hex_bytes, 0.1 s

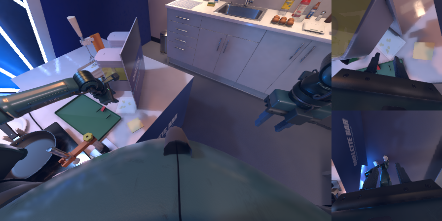R 326 339 190, 0 100 0, 94 0 -34, 48. L -267 473 431, 7 89 46, 40 40 -82, 39. Base. Head 4 54. Camera 632, 0 81 59, 100 0 0

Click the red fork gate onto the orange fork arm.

8008008008008008009137257728A976C7A26AEA58800800800800800
